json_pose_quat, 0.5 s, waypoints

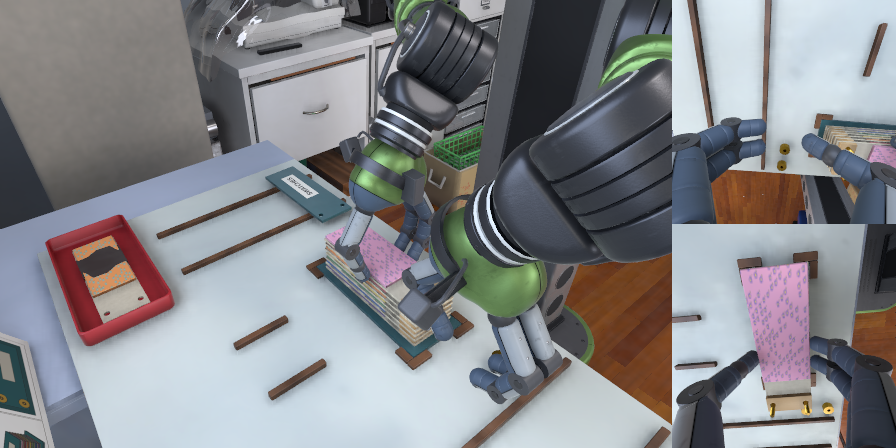R 462 151 78, 0 1 -100, -100 -1 0, 53, tips 0 -35 145, 12 35 146, -12 35 146. L 515 316 104, 0 0 -100, 0 -100 0, 34, tips 0 26 129, 12 -25 131, -12 -25 131. Base. Camera 749 465 446, -46 -66 -60, -81 59 -3
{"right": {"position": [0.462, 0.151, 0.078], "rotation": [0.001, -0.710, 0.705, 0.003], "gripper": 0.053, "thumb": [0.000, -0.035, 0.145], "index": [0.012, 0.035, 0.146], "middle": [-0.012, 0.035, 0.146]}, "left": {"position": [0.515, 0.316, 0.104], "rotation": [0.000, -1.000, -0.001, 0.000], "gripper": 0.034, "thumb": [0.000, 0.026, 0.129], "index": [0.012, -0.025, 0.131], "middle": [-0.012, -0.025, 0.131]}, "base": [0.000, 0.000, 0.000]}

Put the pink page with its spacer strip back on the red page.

{"right": {"rotation": [0.001, -0.710, 0.705, 0.002], "gripper": 0.072, "thumb": [0.000, -0.045, 0.145], "index": [0.012, 0.044, 0.146], "middle": [-0.012, 0.044, 0.146]}, "left": {"position": [0.514, 0.315, 0.104], "thumb": [0.000, 0.027, 0.130]}}
